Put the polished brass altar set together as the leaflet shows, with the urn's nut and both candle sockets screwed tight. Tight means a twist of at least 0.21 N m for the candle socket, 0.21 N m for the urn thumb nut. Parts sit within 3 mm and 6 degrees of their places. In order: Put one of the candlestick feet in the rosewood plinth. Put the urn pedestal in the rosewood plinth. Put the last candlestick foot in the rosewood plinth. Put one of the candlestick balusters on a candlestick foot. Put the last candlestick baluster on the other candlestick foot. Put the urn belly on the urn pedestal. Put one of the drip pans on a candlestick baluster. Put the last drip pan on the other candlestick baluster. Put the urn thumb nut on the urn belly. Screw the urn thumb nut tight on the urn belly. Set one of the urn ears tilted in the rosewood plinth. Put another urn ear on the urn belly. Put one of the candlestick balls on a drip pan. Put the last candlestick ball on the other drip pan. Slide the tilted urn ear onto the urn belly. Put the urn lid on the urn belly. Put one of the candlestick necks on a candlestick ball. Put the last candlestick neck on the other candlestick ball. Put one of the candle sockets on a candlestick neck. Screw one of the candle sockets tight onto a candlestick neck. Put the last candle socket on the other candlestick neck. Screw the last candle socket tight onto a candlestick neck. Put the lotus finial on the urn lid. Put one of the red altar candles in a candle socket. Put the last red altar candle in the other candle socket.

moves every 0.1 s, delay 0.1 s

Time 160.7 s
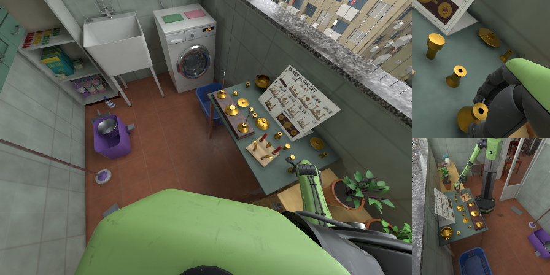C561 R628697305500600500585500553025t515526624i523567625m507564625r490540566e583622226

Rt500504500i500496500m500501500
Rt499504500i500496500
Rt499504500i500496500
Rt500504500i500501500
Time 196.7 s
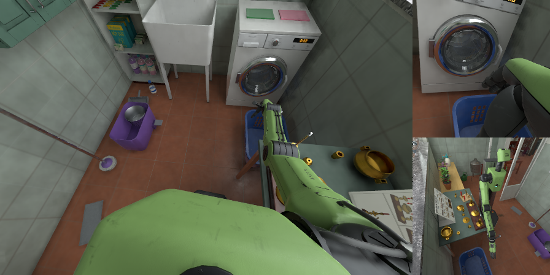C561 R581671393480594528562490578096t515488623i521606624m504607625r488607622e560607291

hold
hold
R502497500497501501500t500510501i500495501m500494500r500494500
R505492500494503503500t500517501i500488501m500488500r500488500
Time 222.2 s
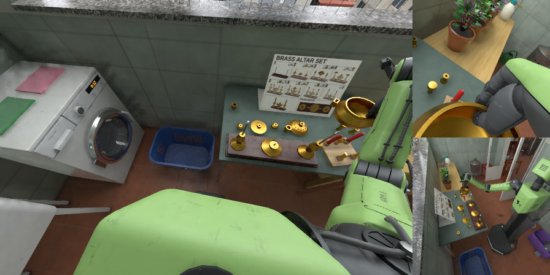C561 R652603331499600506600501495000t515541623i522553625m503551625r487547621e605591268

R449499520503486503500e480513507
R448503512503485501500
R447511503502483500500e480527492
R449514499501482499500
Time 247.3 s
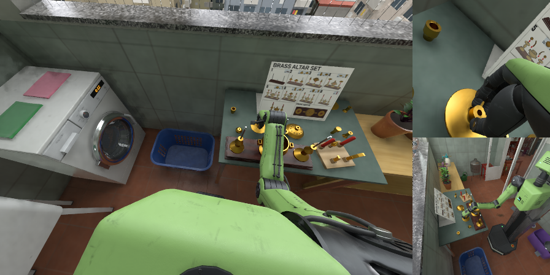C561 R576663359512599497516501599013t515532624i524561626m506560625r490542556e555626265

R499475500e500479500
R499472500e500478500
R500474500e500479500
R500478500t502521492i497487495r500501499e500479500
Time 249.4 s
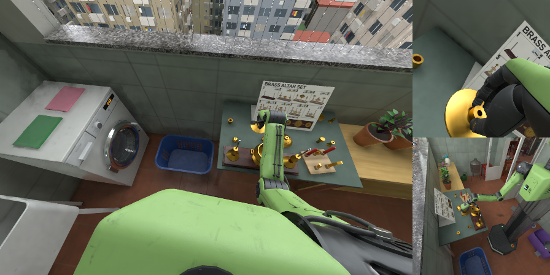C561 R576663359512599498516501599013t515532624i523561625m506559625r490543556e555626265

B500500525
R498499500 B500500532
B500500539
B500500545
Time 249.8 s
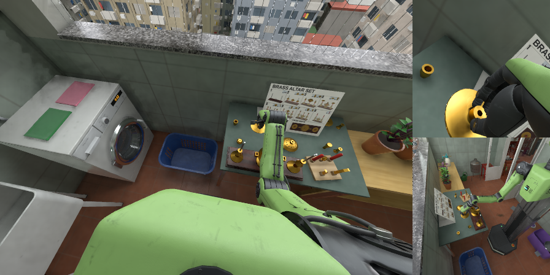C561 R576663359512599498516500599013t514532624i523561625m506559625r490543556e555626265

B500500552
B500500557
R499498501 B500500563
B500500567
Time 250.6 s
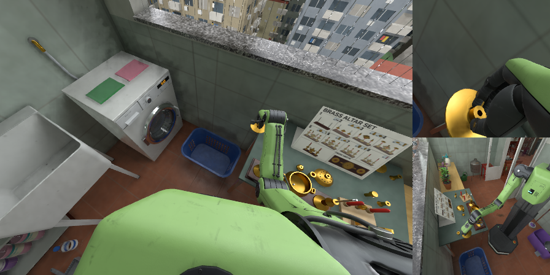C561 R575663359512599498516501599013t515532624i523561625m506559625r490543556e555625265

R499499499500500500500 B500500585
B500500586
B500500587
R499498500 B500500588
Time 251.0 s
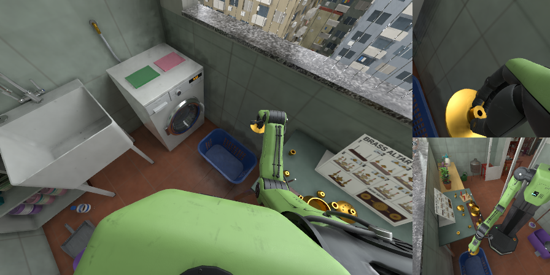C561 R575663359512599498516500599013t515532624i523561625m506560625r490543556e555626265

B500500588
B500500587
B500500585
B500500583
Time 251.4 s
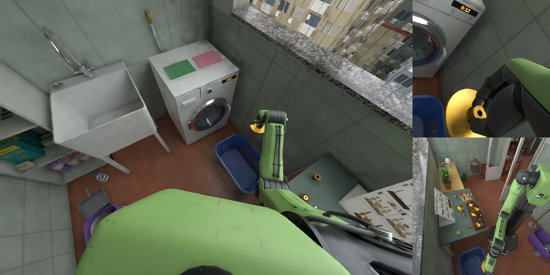C561 R575663359512599498516500599013t515532624i523561625m506560625r490543556e555626265

B500500580
B500500576
B500500572
B500500568
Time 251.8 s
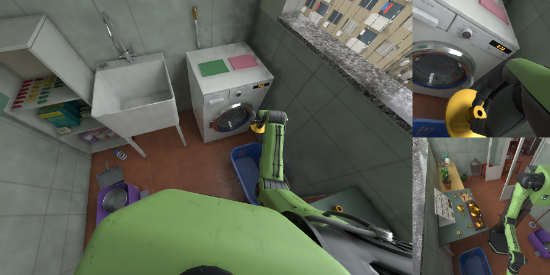C561 R575663359512599498516500599013t515532624i523561625m506560625r490543556e555626265

B500500563
R500499499 B500500557
B500500551
B500500545
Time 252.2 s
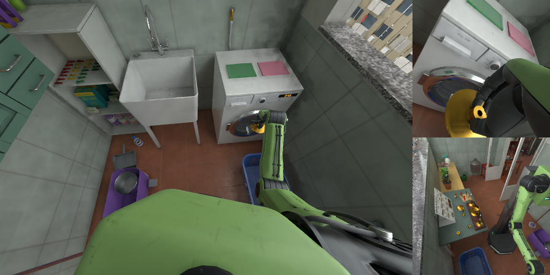C561 R575663359512599498516500599013t515532624i523561625m506560625r490543556e555626265

B500500538
R500499500 B500500531
B500500524
B500500517
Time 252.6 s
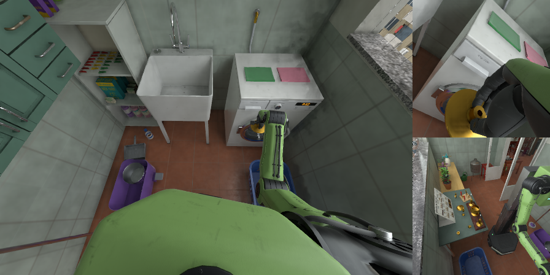C561 R575663359512599498516500599013t515532624i523561625m506560625r490543556e555626265

R501498499 B500500510
B499500503
R500499499 B493500499
B485500497
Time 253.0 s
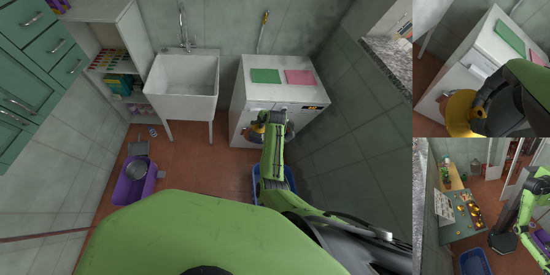C561 R576663359512599498516500599013t515532624i523561625m506560625r490543556e555626264

B476500497
B469500496
B461500495
B453500494
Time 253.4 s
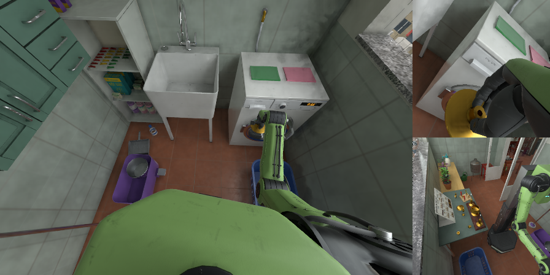C561 R576663359512599498516500599013t515532624i523561625m506560625r490543556e555626264

B447500493
B442500492
B437501492
B432501492
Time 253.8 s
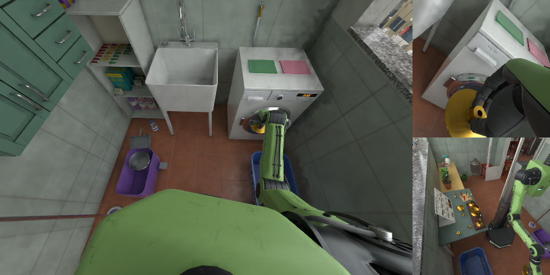C561 R576663359512599498516500599013t515532624i523561625m506560625r490543556e555626264

B429501492
B428500493
B427501492
B426501491
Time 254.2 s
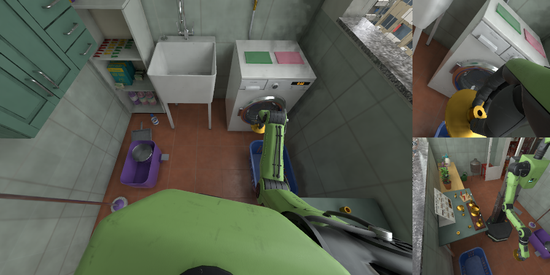C561 R576663359512599498516500599013t515532624i523561625m506560625r490543556e555626265

B427501492
B430500494
B433500493
B437500492
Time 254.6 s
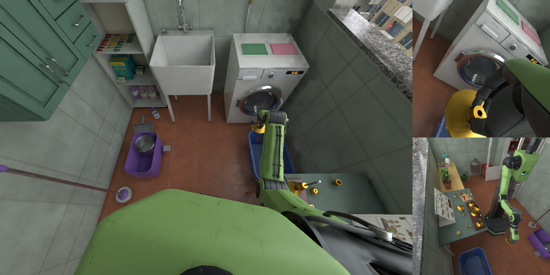C561 R576663359512599498516500599013t515532624i523561625m506560625r490543556e555626265

B442501492
B447501493
B453500495
B461500497
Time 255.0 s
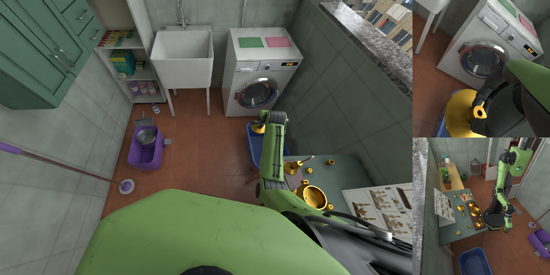C561 R576663359512599498516500599013t515532624i523561625m506560625r490543556e555626265

B469500497
B476500497
B485500498
B493500499
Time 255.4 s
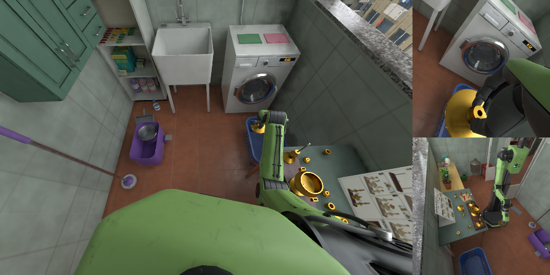C561 R576663359512599498516500599013t515532624i523561625m506560625r490543556e555626265

hold
hold
hold
hold
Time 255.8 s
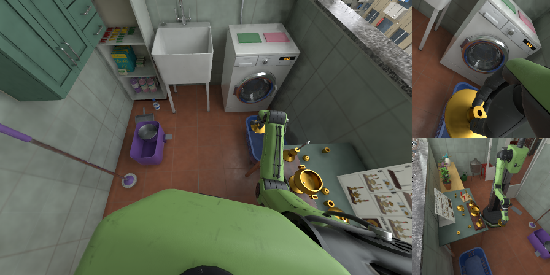C561 R576663359512599498516500599013t515532624i523561625m506560625r490543556e555626264

hold
R502489498500501500500t501521493m500489495
R505480497500503500500
R513474493501506500500
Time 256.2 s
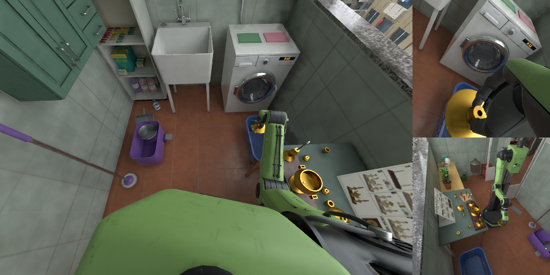C561 R576662359512599498516500599013t515532624i523561625m506559625r490543556e555626265

R521473488501510501500
R530473482501514501500
R534475480500516501500
R535479479500517500500
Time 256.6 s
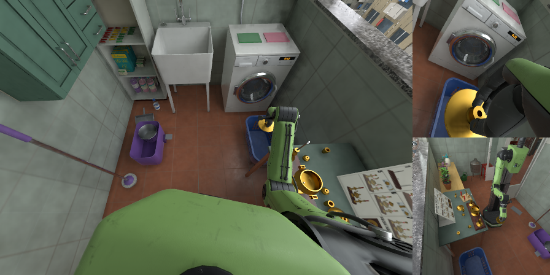C561 R584651354511599498530499595013t514531624i523560625m507559625r490543556e562625263

R535481479501517500500
R534484478500518500500
R533485479500518500500
R532485480500517500500
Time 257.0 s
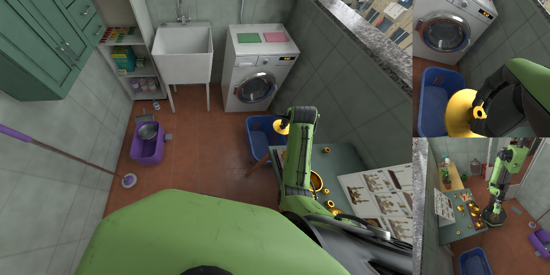C561 R598643345509599496552499585013t514531624i523560625m507559625r490543556e573623258

R531486481500517500500
R530488481501517500500
R530489481501517500500
R529492481500517500500
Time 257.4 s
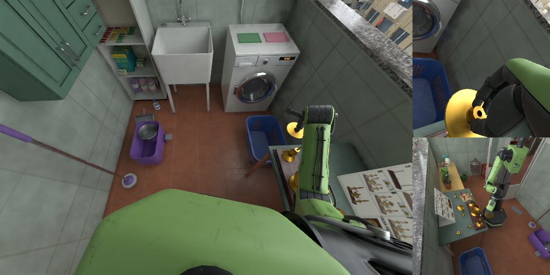C561 R611638337508600495572498569013t514531624i523560625m507559625r490543556e583619255

R528494481500517500500
R526499482501515499500
R523505484501513499500
R515513489
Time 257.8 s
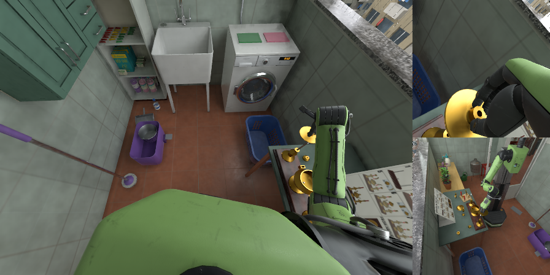C561 R623636330507600494587497550013t514531624i523560625m507559625r490543556e590615251

R508517494
R502512497
hold
hold
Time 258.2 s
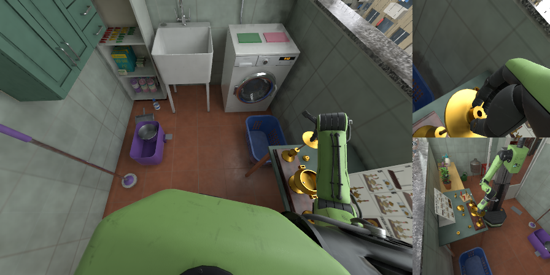C561 R627642326507600494590497544013t514531624i523560625m507559625r490543556e592615247

Rt503522492i499488496
hold
hold
R500501501500499500500
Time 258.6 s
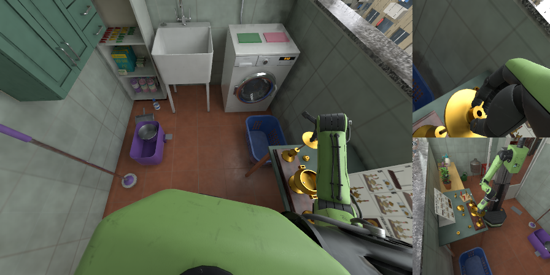C561 R627642326507600494590497544013t514532624i525560625m507559625r490543556e592616247

R501504502
R500505502501498500500
R499504501
R499504500500499500500
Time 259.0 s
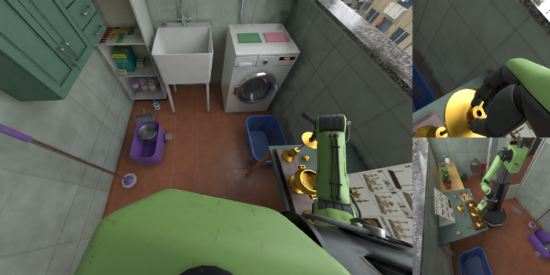C561 R627644327507600494589496546013t514532624i525560625m507559625r490543556e591616247

R500504500500499500500
R499505500
R499505500500499500500
hold
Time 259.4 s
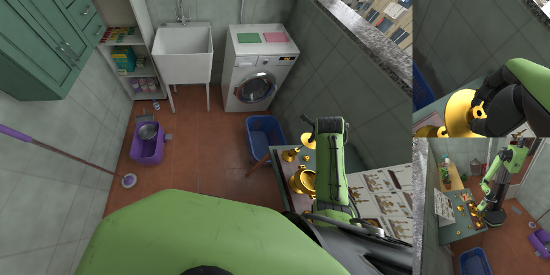C561 R628646327507600495588496547013t514532624i525560625m507559625r490543556e591616246

hold
hold
Rt504522492
hold
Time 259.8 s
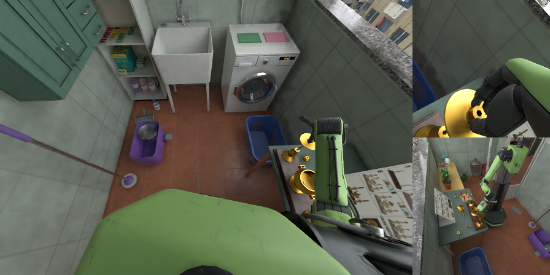C561 R627647327507600494588496548013t514532624i525560625m507559625r490543556e591616246

hold
hold
R499505499500498500500
R499512499500497500500
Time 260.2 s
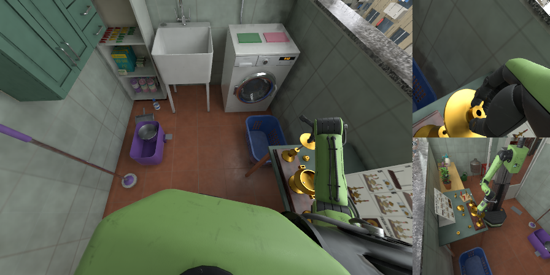C561 R627647327507600495588496548013t516532624i525560625m507559625r490543556e591616246

R499520500500496500500
R499524500500494500500
R498528500500493500500
R498529500501494500500
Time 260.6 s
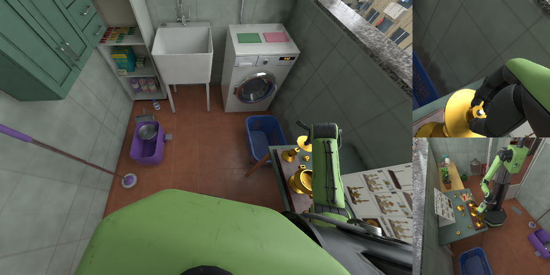C561 R627655327508600495585496553013t516532624i525560625m507559625r490543556e589618244

R499527500501494500500
R498524500500494500500
R498519500500495500500
R499514500500497500500t502516495i497491497m499492496
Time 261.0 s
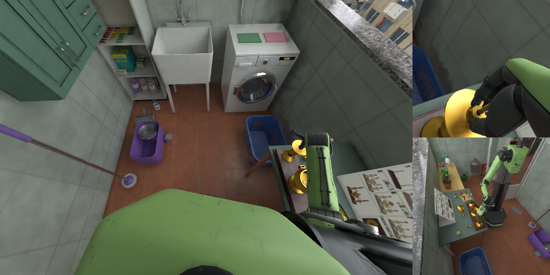C561 R627666327508600495580496560013t516532624i525561625m507559625r490543556e586620242

R499508500t501505499i499497499m500497499
Rt500499500i500501500m500501500
Rt500498500i501502500m500502500
Rt500497500i500503500m500503500
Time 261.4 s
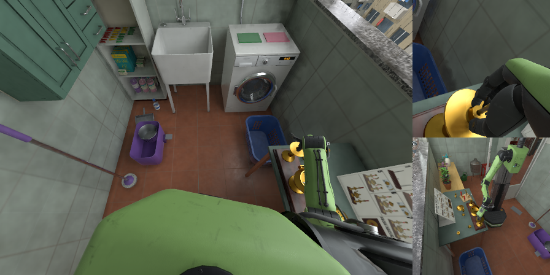C561 R628671327508600496578497562015t516531624i525562626m507560625r490543556e585621241

Rt500496500i500504500m500504500
Rt500491500i499509500m500512500r500498504
Rt500493500r500497506
Rm500507500r500498507
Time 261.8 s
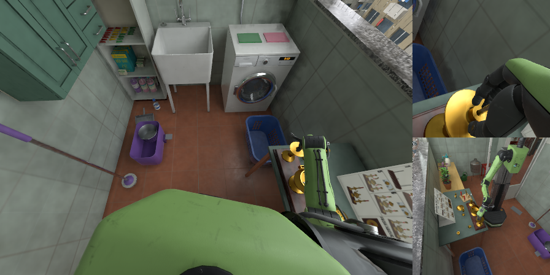C561 R627670327508600496578496562025t516526624i525567626m507566625r490543556e586621241

Rt499498500i499502500m500501500r500499506
R500499500i499501500m499500500r500500505
R499491500500502500500m500501500
R500482500501504500500t500499500m500501500
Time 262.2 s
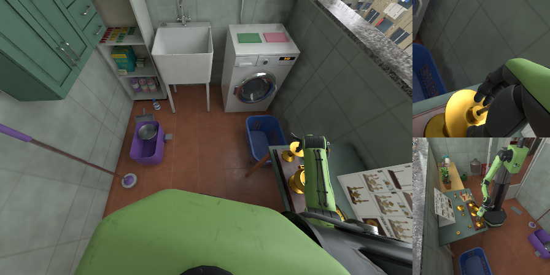C561 R627670327508600496578496562036t515521624i524572626m506573625r490540564e586621241

R504483497505504499500
R507488492507504498500
R508487487504507499500
R508480486499509499500
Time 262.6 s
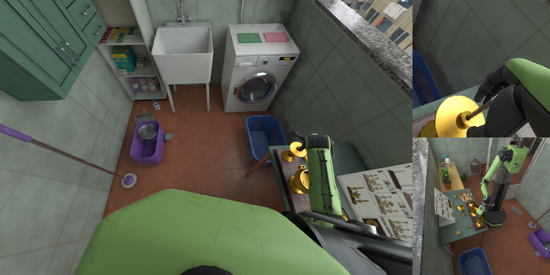C561 R629664325509600501581492558038t515520624i524573626m506574625r490541566e588619238

R504471487495510499500
R498463488493510500500
R484463486496505499500
R471469484500499499500
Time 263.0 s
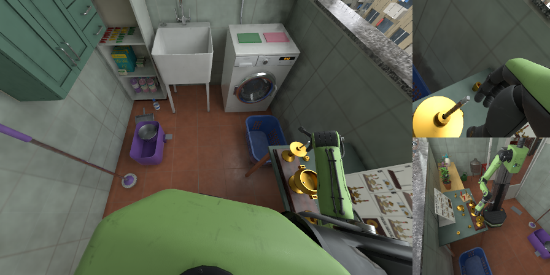C561 R630653320510599495588493546038t515520624i524573626m506574625r490541566e592616237

R461477483502495500500
R458483486503493501500
R461489490503493502500
R468492493502495502500
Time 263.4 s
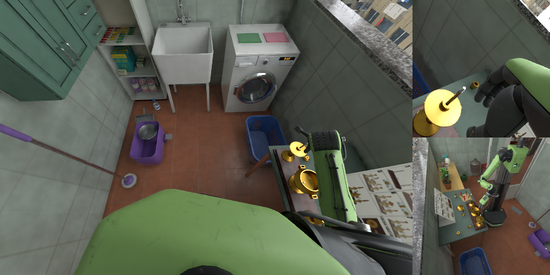C561 R616642314511599498586491550038t515520624i524573626m506574625r490541566e592617230

R480496496501497502500
hold
hold
hold
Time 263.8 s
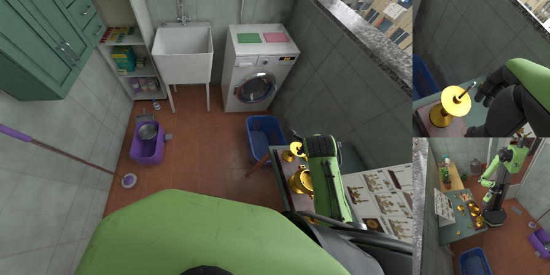C561 R608640311509600501584492554038t515520624i524573626m506574625r490541566e590618227

hold
hold
B500500498
B500500493
